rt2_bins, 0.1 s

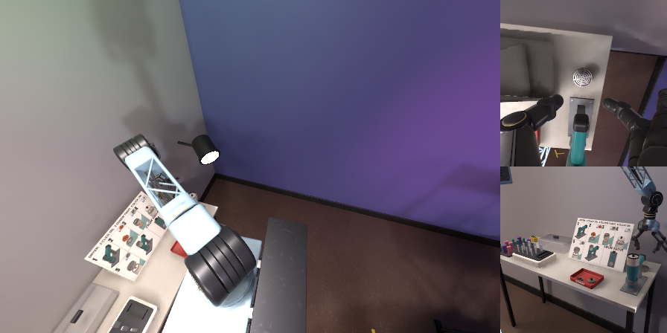R 704 -501 149, -1 0 -100, -3 -100 0, 70, tips 0 -48 174, 30 125 157, 0 45 176, -30 124 157. Camera -43 125 1234, 15 -67 -73, -98 -21 0

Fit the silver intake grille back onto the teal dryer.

0 130 128 115 128 128 130 140 128 128 128 128 128 128 128 128 128 128 128 128
